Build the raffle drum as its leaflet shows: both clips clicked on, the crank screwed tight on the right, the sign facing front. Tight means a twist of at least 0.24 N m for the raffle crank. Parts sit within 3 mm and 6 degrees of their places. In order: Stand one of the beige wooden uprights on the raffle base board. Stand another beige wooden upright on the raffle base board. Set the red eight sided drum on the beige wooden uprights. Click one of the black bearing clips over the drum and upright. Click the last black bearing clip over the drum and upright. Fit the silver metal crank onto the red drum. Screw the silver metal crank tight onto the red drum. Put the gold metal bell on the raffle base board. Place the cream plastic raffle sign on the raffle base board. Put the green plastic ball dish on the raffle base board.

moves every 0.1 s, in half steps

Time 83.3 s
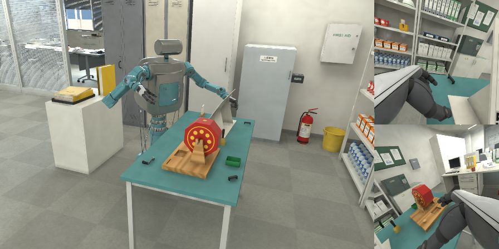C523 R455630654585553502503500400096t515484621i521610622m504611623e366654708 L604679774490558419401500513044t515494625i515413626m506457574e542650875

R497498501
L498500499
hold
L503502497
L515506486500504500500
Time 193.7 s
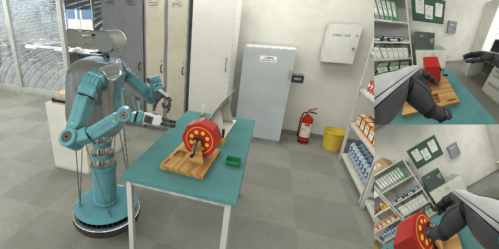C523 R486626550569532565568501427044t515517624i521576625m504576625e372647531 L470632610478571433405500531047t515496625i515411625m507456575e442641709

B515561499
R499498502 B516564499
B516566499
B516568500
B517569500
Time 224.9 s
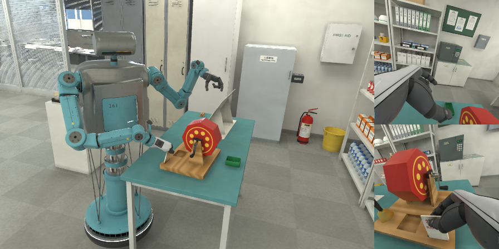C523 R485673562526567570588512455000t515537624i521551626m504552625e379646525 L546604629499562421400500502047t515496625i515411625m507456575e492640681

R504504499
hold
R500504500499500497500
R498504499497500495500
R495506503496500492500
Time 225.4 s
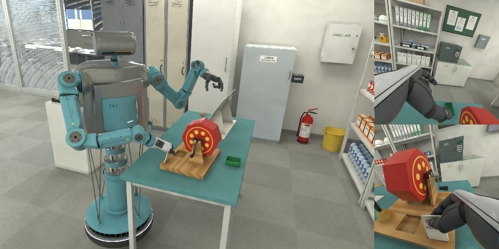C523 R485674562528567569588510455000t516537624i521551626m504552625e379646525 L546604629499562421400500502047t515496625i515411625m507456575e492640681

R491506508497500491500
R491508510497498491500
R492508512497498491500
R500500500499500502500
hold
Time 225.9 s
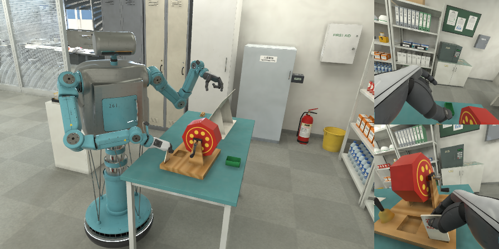C523 R484674563532567568589504455000t516537624i521551626m504552625e376648526 L546604629499562421400500502047t515496625i515411625m507456575e492640681

hold
hold
hold
hold
R503496499
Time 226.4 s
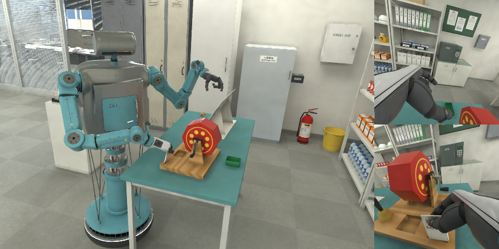C523 R485674562531567568589505455000t516537624i521551626m504552625e377648526 L546604629499562421400500502047t515496625i515411625m507456575e492640681

R500492500
R500494500
hold
hold
R494498500505502489500
R488498498508502480500
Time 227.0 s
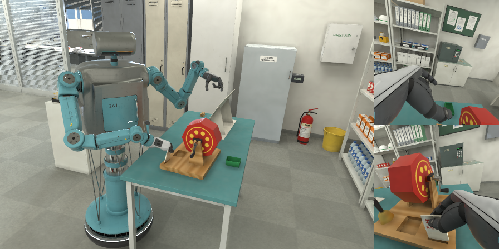C523 R485673562533565569589503454000t516537624i521551626m504552625e375648526 L547604629499562421400500502047t515496625i515411625m507456575e492640681

R484502499509502478500
R485504500507502477500
R490504499505502485500
hold
hold
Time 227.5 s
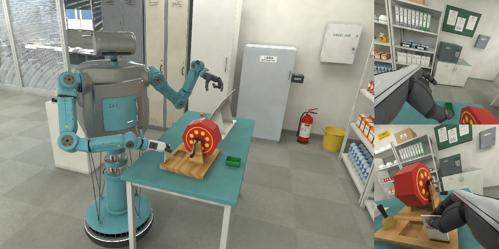C523 R482673562543555571588492453000t516537624i521551626m504552625e368651527 L546604629499562421400500502047t515496625i515411625m507456575e492640681

hold
R504500499498498506500
R508500500497498518500
R513500500494498525500
R515500500494498527500
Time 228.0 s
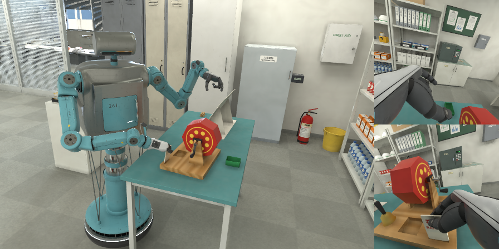C523 R484673562534563570589502454000t516537624i521551626m504552625e372649527 L546604629499562421400500502047t515496625i515411625m507456575e492640681

R511500499495500522500
R506502500
R504504499
R504504499t500512496
R505502497
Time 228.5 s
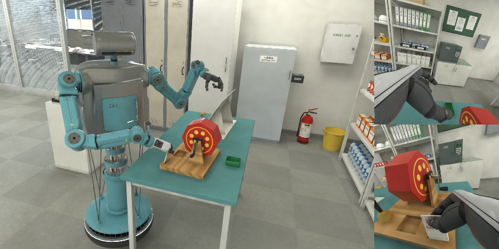C523 R485674562530566569588508454000t516537624i521551626m504552625e377648526 L546604629499562421400500502047t515496625i515411625m507456575e492640681

R505502497
R503504499
R500504500499500497500
R497504503497500495500
R492504504497498491500
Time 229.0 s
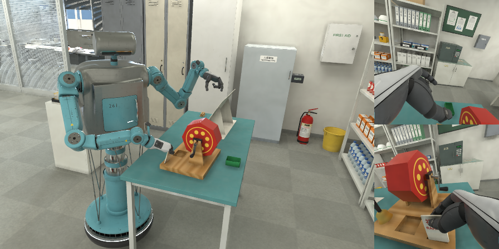C523 R485675562532566568589505454000t515537624i521551626m504552625e377648527 L546604629499562421400500502047t515496625i515411625m507456575e492640681

R490504505495498488500
R493502510495500490500
R495500511499500491500
R494502506504500489500
R492506500506500487500
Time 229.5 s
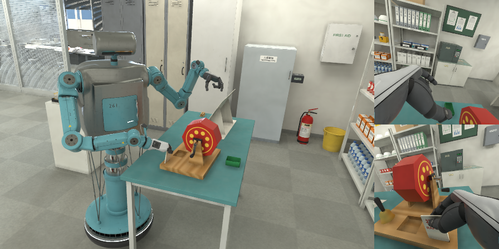C523 R483675564538563568589496455000t515537624i521551626m504552625e373651528 L546604629499562421400500502047t515496625i515411625m507456575e492640681

R490508497508500488500
R491508495510500488500
R494508492507500490500
R496510492506500495500
R497510495
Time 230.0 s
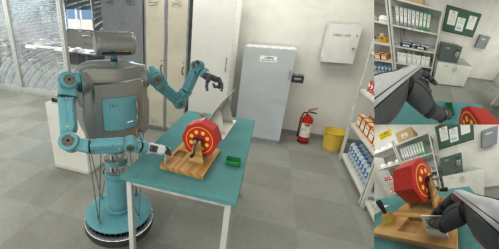C523 R482677562542555572589492454000t515537624i521551626m504552625e368651527 L546604629499562421400500502047t515496625i515411625m507456575e492640681

R501510498503500499500
R500510500
R500510500500500500500
R499508502
hold
hold
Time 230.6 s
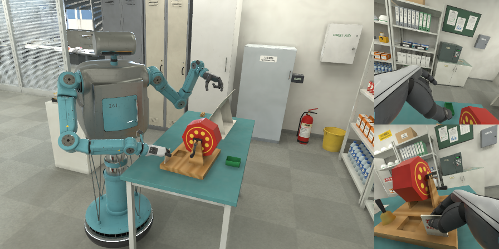C523 R482679562543555572588491454000t516537624i521552626m504552625e369651527 L546604629499562421400500502047t515496625i515411625m507456575e492640681

Ri500492497
Rt500506498i500496498m500498499
Rt500499500i499500500m500501500
Ri499501500
Rt500498500i499502500m500502500
R500502500t500498500i500502500m500502500
Rt500497500i500503500m500504500
Rt500491500i500512500m500511500
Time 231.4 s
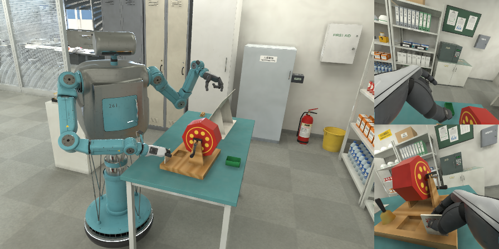C523 R482680562542555572588492454005t515534624i520555626m504555625e369651527 L546604629499562421400500502047t515496625i515411625m507456575e492640681

Rt500491500i500512499m500512500
Rt500494500i501510499m500509500
Rt500499500
hold
hold
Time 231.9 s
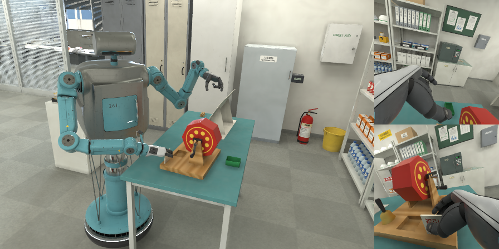C523 R482680562542555572588492454024t515527624i521566625m504566625e369651527 L546604629499562421400500502047t515496625i515411625m507456575e492640681

R497490495
R493476487
R489464482
R488458477
R487456475
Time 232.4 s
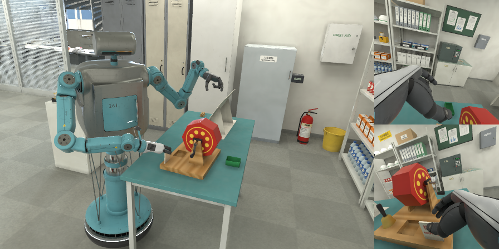C523 R479672558543555572588492454024t516528624i521567625m504566625e366649524 L546604629499562421400500502047t515496625i515411625m507456575e492640681

R486456477e486478471
R489464482
R491474487
R496486492
R499494497
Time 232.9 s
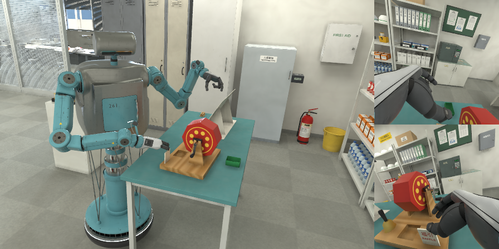C523 R477665554543555572588492454024t516528624i521567625m504566625e364645519 L546604629499562421400500502047t515496625i515411625m507456575e492640681

hold
hold
R497500497 L501500496t500501500i500499500
R482502484500506500500 L507504477500502500500t500507500i500493500
R462504467502514501500 L516508455500504500500t500512500i500488500
R441506448502522501500 L526512429498506499500t500512499i500488499
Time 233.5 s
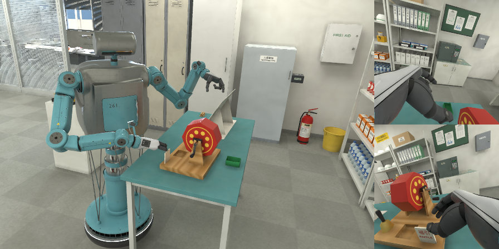C523 R473665551546555570586492450024t516528624i521567625m504566625e358646519 L548605624497562421400500503057t515502625i515404626m507456575e494639680

R427506438503526499500 L532518411498508499500
R421506432503528499500 L536526404497510501500
R419506431502530501500 L537534407497510501500
R419508431502530501500 L539546414498510499500
R419508431502530501500 L539560422496510499500
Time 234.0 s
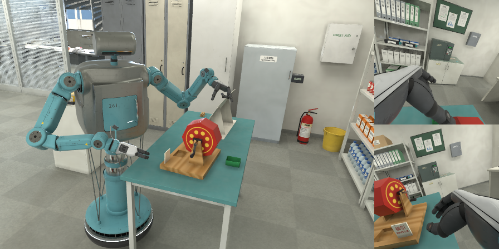C523 R453666532563554556570493429024t516528624i521567625m504566625e333646525 L557612600490561421401500513066t515509624i515401626m507456575e501637676

R419508431504530501500 L537574434496508499500
R421506432504530501500 L535588448498508499500
R421506432502530501500 L533596466498508499500
R421506432502530501500 L531602482497508501500
R419508431502530501500 L526606496497506501500
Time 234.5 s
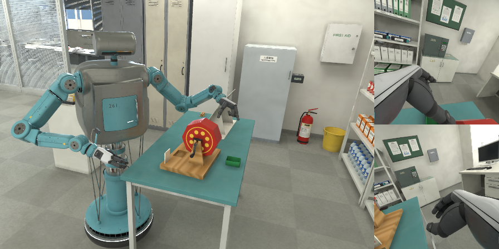C523 R432668513576553538548496412024t516528624i521567625m504566625e313641533 L566635588482559421402499521066t515509624i515401626m507456575e499642670

R419508431502530501500 L524608503498504499500
R421508430502530501500 L522606509498504499500
R421508430502530501500 L522606511498506499500
R421508430502532501500 L520606508500506500500
R421508432502532501500e473488533 L520604508500504500500
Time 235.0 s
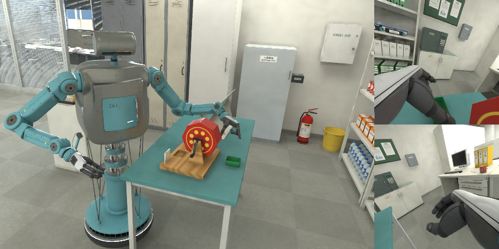C523 R410669494583553517522497403024t516528624i521567625m504566625e302636543 L572664589478557421404500527066t515509624i515401626m507456575e495648666

R421508432504532499500e479490529 L520598508500504500500
R421508430503530499500 L517588507500504500500
R426508435502528501500 L513564506501504498500
R436508444502526501500 L509540505
R452506458502520501500 L504518501
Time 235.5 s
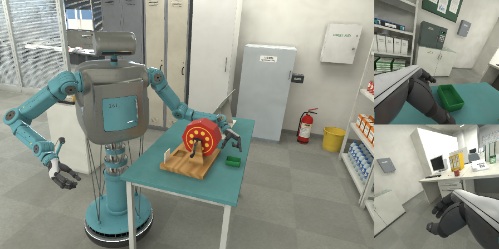C523 R391671476585552497496500400024t516528624i521567625m504566625e297634549 L576684591475557422405500530066t515509624i515401626m507456575e496650658

R471504472502512501500
R487500488500506500500 L500500500
R495500496
hold
hold
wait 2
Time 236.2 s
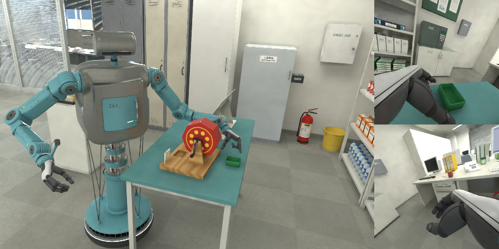C523 R386672472585553492491500400024t516528624i521567625m504566625e297634550 L576684591476557422405500530066t515509624i515401626m507456575e496650657

L502504480
L504510459
L506514447
L506516445
L504516453
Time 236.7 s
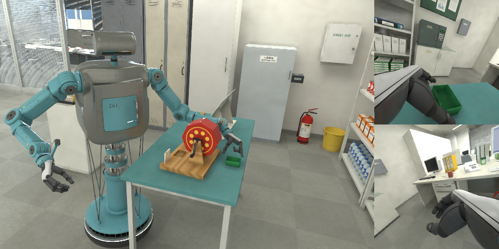C523 R387672472585553492491500400024t516528624i521567625m504566625e297634550 L577687581475557422405500530066t515509624i515401626m507456575e499650650

L500518465
L498518479
L498516485
L498512493
hold
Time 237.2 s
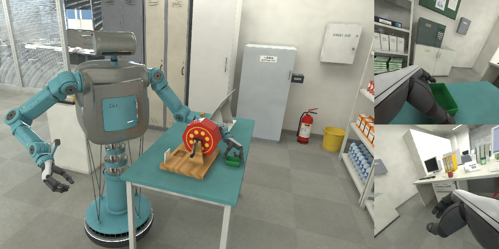C523 R387672472585553492491500400024t516528624i521567625m504566625e297634550 L576691575476557422405500530066t515509624i515401626m507456575e499651645

hold
Lt501495501i500500499
Lt500489501i500506500
Lt500487501i500509500
Lt500490500i500504499
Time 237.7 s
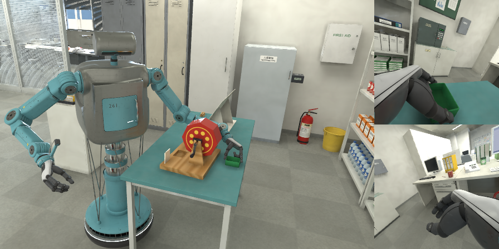C523 R386672472585553492491500400024t516528624i521567625m504566625e297634550 L576691575476557422405500530053t515500625i515408627m507456575e499651645

Lt500495501i500501500m500500499
Lt501483502i501512502m500500497
Lt501472501i501527502
Lt501472500i501529501m500500497
Lt500471498i501530499m500500497
Lt501471498m500500497
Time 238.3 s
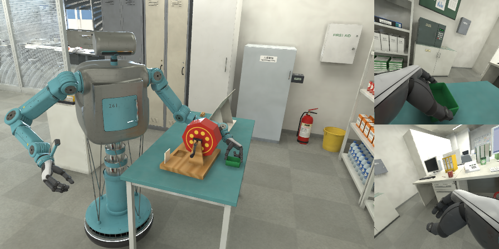C523 R386672472585553492491500400024t516528624i521567625m504566625e297634550 L576691575476557422405500530050t515498626i515409627m507456570e499651645

Lm500500497
Lt501470498m500500497
hold
L500496500m500500497
L500480500
L499458502m500500497
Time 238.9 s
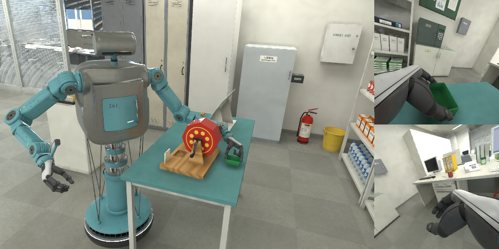C523 R387672472585553492491500400024t516528624i521567625m504566625e297634550 L576688575476557422405500530050t515498625i515409627m507456565e499651646

L498444514499496502500
L496436526499492502500
L493424542500488500500m500499498
L492414554500486500500
L490410560500482500500
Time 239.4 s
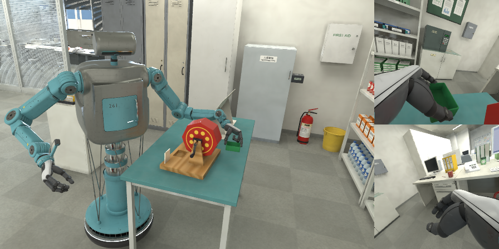C523 R386672472585552492491500400024t516528624i521567625m504566625e297634550 L575669585483558420402500520051t515498625i515409627m507455562e496650660

L489408557500482500500
L485404548498482499500
L482400536498480499500
L480398519499480502500
L477394501499480502500
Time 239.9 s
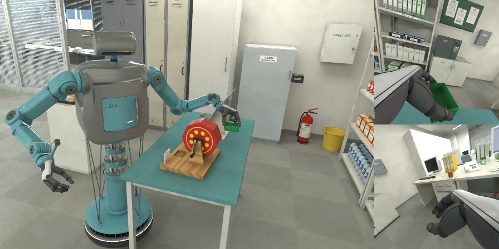C523 R386672472585553492491500400024t516528624i521567625m504566625e297634550 L571642595499558418400500502051t515498625i515409627m507455562e492647671

L474396482500480500500
L470400468500480500500
L468406455500482500500
L470408449500482500500
L472414449500482500500
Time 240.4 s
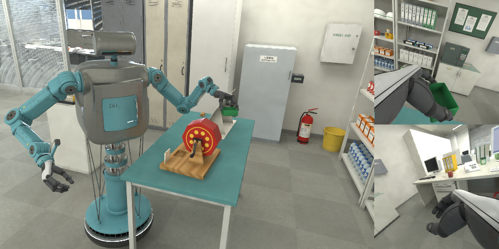C523 R387672472585553492491500400024t516528624i521567625m504566625e297634550 L564617585514558420401500483051t515498625i515409627m507455562e503642665

L474424454497486501500
L481444467497490501500
L488466479500494500500
L495484490
hold
